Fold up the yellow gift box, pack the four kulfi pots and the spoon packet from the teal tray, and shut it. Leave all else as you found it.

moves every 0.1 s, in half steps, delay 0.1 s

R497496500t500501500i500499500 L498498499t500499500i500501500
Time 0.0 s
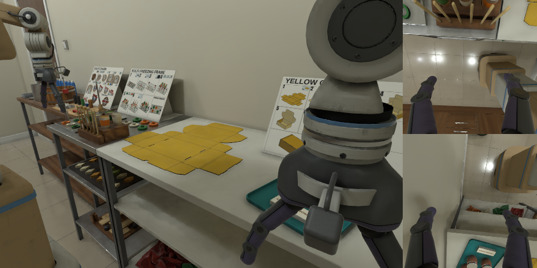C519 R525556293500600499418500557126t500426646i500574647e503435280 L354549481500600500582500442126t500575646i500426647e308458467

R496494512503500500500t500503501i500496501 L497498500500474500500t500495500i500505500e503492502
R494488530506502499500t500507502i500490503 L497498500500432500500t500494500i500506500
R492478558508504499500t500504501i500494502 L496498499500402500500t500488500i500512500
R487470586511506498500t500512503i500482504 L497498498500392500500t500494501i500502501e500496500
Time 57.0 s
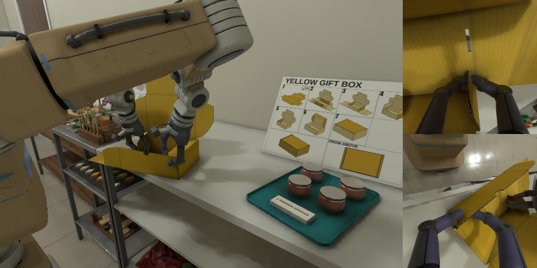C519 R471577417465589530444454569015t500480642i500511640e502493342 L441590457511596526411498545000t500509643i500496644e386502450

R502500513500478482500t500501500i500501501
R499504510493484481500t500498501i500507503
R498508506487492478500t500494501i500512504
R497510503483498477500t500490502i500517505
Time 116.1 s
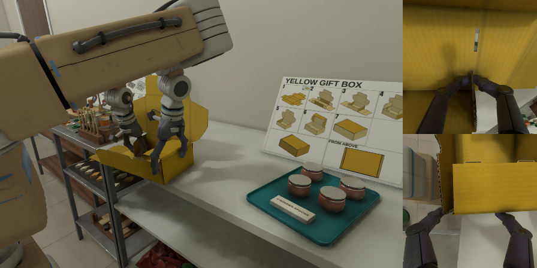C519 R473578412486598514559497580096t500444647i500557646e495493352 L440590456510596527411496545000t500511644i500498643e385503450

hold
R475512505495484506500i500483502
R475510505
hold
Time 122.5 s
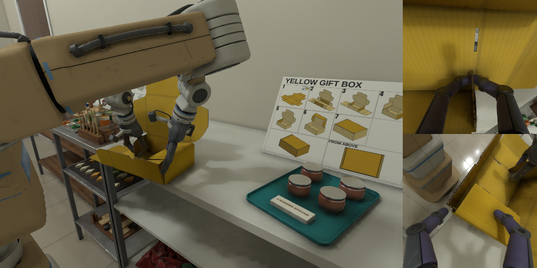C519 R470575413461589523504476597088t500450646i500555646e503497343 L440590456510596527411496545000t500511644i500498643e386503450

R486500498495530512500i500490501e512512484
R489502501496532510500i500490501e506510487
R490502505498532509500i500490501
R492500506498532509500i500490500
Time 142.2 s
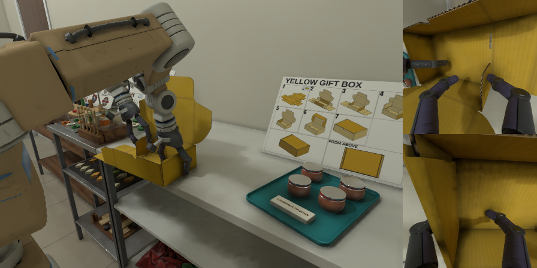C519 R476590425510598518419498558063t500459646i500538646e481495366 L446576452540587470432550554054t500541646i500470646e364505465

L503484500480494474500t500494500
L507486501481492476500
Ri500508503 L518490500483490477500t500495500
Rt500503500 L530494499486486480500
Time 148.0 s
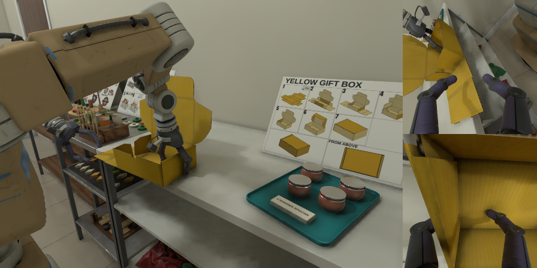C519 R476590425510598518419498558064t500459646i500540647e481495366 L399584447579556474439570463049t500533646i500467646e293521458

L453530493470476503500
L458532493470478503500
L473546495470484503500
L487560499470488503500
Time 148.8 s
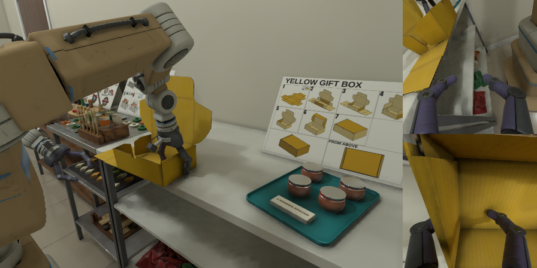C519 R476590425510598518419498558064t500459646i500540646e481495366 L388603446583548471449544426049t500533646i500467646e291527456

hold
Ri500514503 L500498500500500500500
hold
hold
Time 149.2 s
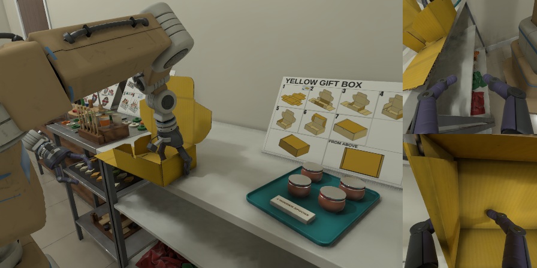C519 R476590425510598518419498558064t500459646i500540646e481495366 L388605446583547471449543426049t500533646i500467646e292528456

hold
Ri500515502
L503496497
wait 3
L509498508
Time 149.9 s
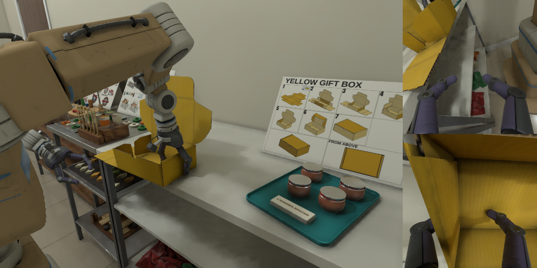C519 R476590425510598518419498558064t500459646i500540646e481495366 L388604446583547471449544426049t500533646i500467646e292528456

L518498519
Ri500515502 L531494532
L537486537t500501500i500499500e528504517
L530458523e511482512
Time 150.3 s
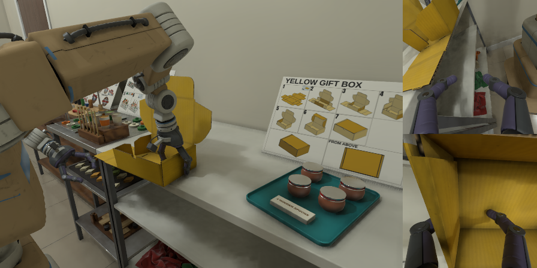C519 R476590425510598518419498558064t500459646i500540646e481495366 L392604450583547471449543426049t500533646i500467646e295530457

L523428507t500504500i500496500
L520414496i500495500
L525408493503500503500t500506500i500492500
L533412486506502502500t500506500i500491500
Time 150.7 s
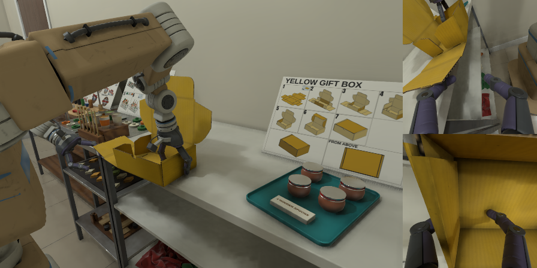C519 R476590425510598518419498558064t500459646i500540646e481495366 L397592453583548471449544426055t500536646i500465646e294524458

L540420479509506505500t500505500i500490500
L551428472512506505500t500507501i500487500
Ri500516502 L560438468512508505500i500489500
L568450464514508505500t500505500i500490499
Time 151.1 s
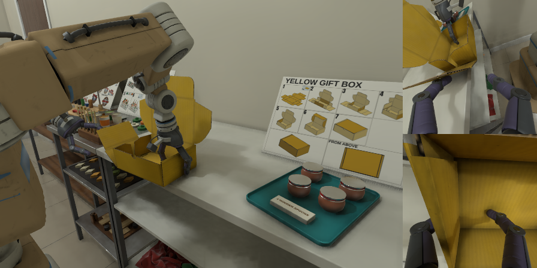C519 R476590425510598518419498558064t500459646i500540646e481495366 L405576450581552472446546429072t500543646i500455647e296520460

L571462467517510504500i500493499
L561482476520516504500i500496500
L549496487523522504500e571494525
L541504493526526504500i500501500e567488521
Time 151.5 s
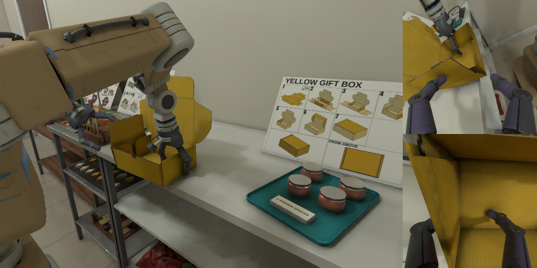C519 R476590425510598518419498558065t500459646i500540647e481495366 L419568444577558472440552440086t500548646i500446646e310521467

L536508495526526504500i500504500
L531510498524526503500i500506500
L528512501524526503500t500498500i500506501
L524514503524526503500t500488499i500519500
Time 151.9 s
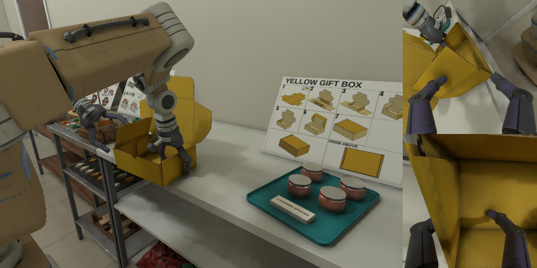C519 R476590425510598518419498558065t500459646i500540647e481495366 L426570443570564470429560462083t500548646i500448646e322519470

L523516504523526504500t500484499i500523499
L523516504523528504500t500481497i500530496
L522514506524528505500t500489498
L520514507524528505500t500499500i500510499
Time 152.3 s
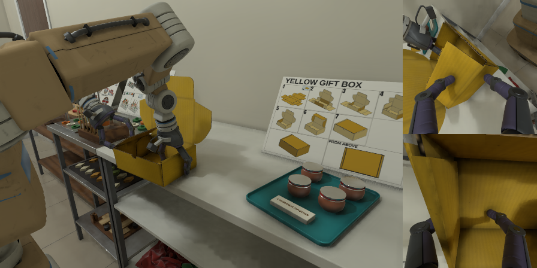C519 R476590425510598518419498558065t500459646i500540647e481495366 L431573444564570468424563487049t500532645i500466645e332517471

Ri500515502 L518510507523528507500t500507502i500497501
L515506510522528508500t500510502i500488502
L515502510522528508500t500503502i500492503
L515498510522528508500t500500501i500495502
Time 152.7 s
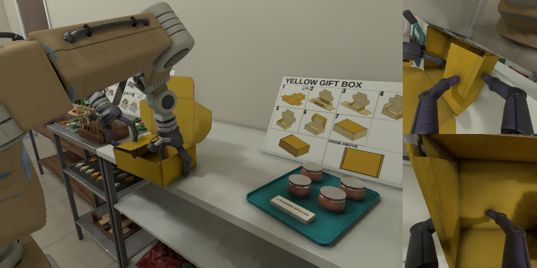C519 R476590425510598518419498558065t500459646i500541647e481495366 L435575446554578468421560514048t500534645i500469645e342513471

L513498509522528508500t500495500
Ri500514501 L512498511522528508500t500495500
L511500509521526510500t500496499i500506499
L510500506521522513500t500496499i500510498
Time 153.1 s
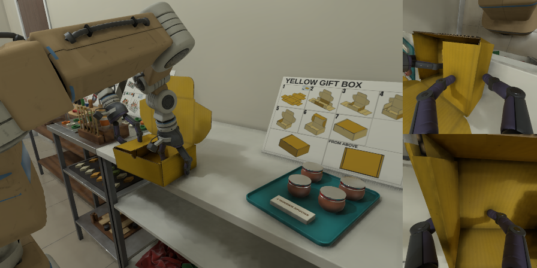C519 R476590425510598518419498558065t500459646i500541646e481495366 L437575449543585470424552539051t500532646i500464647e353507469

Ri500514502 L510502506521518516500
L506506505518510519500i500508499e558468473
Ri500513502 L503510503518502521500e558472471
L499510502520498523500e557476465
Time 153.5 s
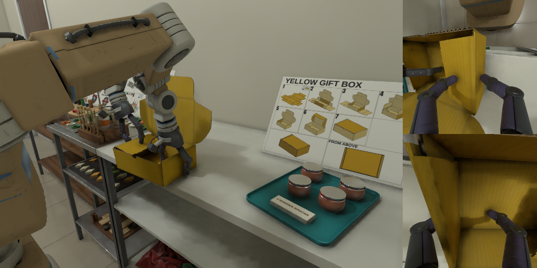C519 R476590425510598518419498558066t500459646i500541646e481495366 L439576450530593477426538555043t500528645i500468646e364501465

L497512500519500524500
Ri500512503 L496512502517500523500
L496514502517498520500
L496518502512498513500
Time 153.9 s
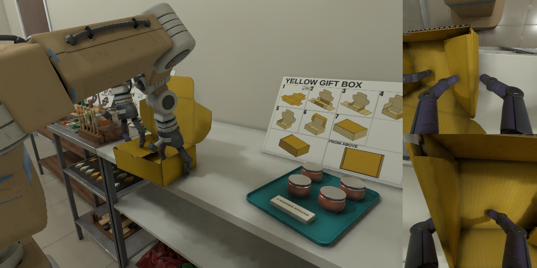C519 R476590425510598518419498558066t500459646i500541646e481495366 L439579451515598489421518559041t500528645i500470645e375497457

L496522502506500508500
L494528500
Ri500511502 L494530500t500496500i500507500
L494524500
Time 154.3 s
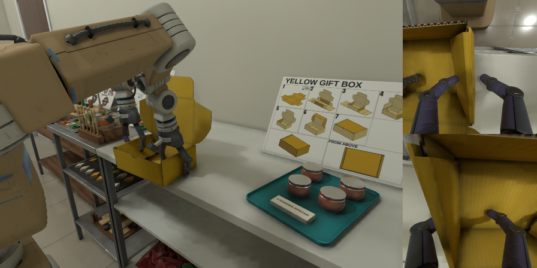C519 R476590425510598518419498558065t500459646i500541647e481495366 L438583451508600494420510559040t500528645i500471645e380498454

Lt500495499i500508499
Lt500494499i500509499
Ri500511502 Lt500494499i500510498
Lt500494499i500511498
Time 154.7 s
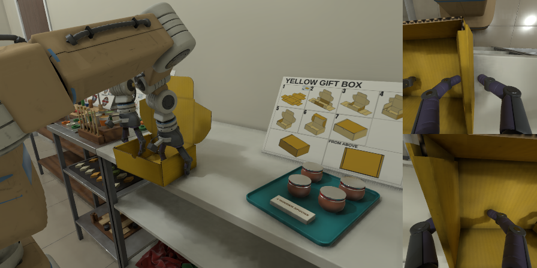C519 R476590425510598518419498558065t500459646i500541647e481495366 L438586451508600494420510559029t500522644i500476645e380500454

Lt500494499i500512497
Ri500510502 Lt500494498i500513496
Lt500494499i500514496
Lt500493498i500515495
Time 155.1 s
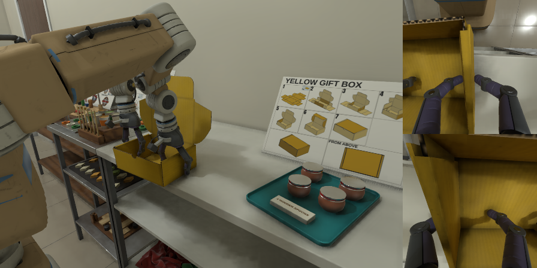C519 R476590425510598518419497558065t500459646i500541647e481495366 L438586451508600494420510559018t500515644i500481645e380500454

Lt500492498i500517495
Ri500509502 Lt500491497i500518494
Lt500491497i500520493
Lt500489496i500521492
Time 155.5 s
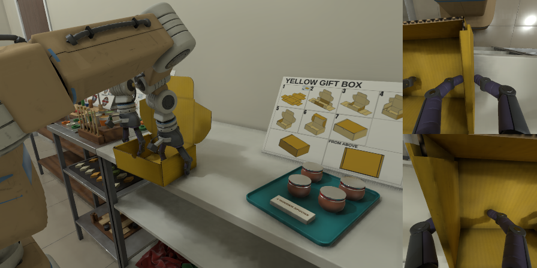C519 R476590425510598518419498558065t500459646i500541646e481495366 L438586451508600494420510559016t500514644i500481645e380500454

Lt500489495i500522491
Lt500488495i500523491
Li500524490
Lt500487494i500524489
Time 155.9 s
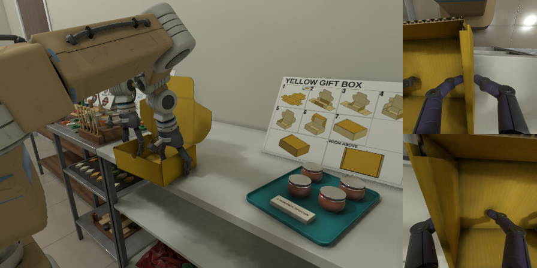C519 R476590425510598518419498558065t500459646i500541646e481495366 L438586451508600494420510559014t500514644i500483645e380500454

Lt500485493i500526488
Ri500509503 Lt500484493i500526488
Lt500483492i500525488
Lt500482492i500522490
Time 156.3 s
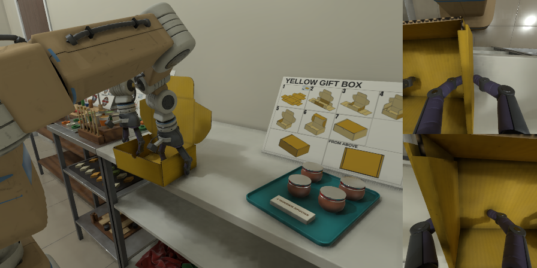C519 R476590425510598518419498558065t500459646i500540646e481495366 L437586452508600495420509559005t500511643i500490643e380500454

Lt500482491i500522489
Lt500481491i500524488
Ri500510502 Lt500480489i500526486
hold
Lt500478488i500527484
Lt500482491i500523488
Lt500493497i500509496
Lt500501500i500499500
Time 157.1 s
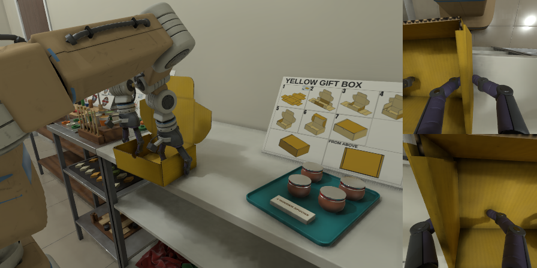C519 R476590426510598518419498558064t500459646i500540646e481495366 L437586452508600495420510559003t500510644i500490644e380500455

Lt500503500i500497500
Lt500504500i500495500
Lt500509501i500490501
Lt500511501i500491502
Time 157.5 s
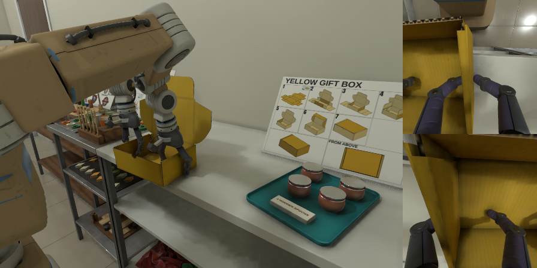C519 R476590425510598518419498558065t500459646i500540646e481495366 L438586451508600494420510559012t500515644i500486644e380500454

Lt500507501i500493502
Lt500502501
L498496499506500500500
L500492497513498501500
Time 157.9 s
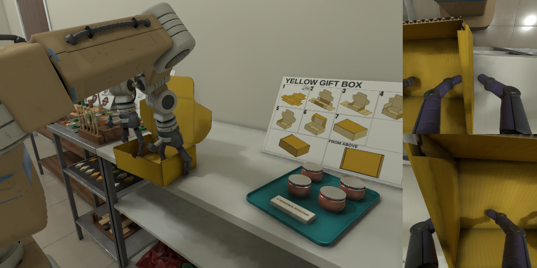C519 R476590425510598518419498558065t500459646i500540646e481495366 L438586451508600495420510559029t500523646i500478646e380500454

L501488496518498500500i500499500
L502484494521500500500e512474484
L500466494518500500500e509458481
L498444496513500501500e503450481
